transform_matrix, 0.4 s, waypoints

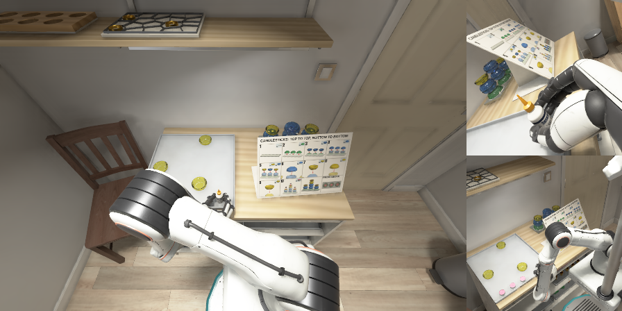R 409 218 51, 92 -17 -36, -18 -98 0, 28, tips 21 39 177, 34 88 178, 9 89 178, -14 57 87, -30 56 79. Base. Head 0 50. Camera 17 159 828, 64 0 -77, 0 -100 0
matrix: 0.353 -0.177 0.919 0.409 -0.060 -0.984 -0.167 0.218 0.934 0.004 -0.358 0.051; gripper: 0.028; thumb: 0.021 0.039 0.177; index: 0.034 0.088 0.178; middle: 0.009 0.089 0.178; ring: -0.014 0.057 0.087; little: -0.030 0.056 0.079
base: 0.000 0.000 0.000
head: -0.001 0.881

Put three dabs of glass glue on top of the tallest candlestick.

matrix: 0.355 -0.176 0.918 0.409 -0.061 -0.984 -0.166 0.218 0.933 0.003 -0.360 0.054; gripper: 0.014; thumb: 0.021 0.045 0.176; index: 0.033 0.085 0.177; middle: 0.009 0.087 0.177; ring: -0.015 0.059 0.083; little: -0.030 0.057 0.077
